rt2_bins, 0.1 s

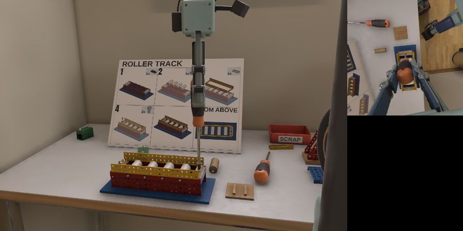R 394 96 223, 0 1 -100, -95 30 0, 31. Base. Camera -208 274 347, 95 -19 -26, -21 -98 -3

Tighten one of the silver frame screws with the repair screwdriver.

0 128 128 132 128 128 133 215 128 128 128
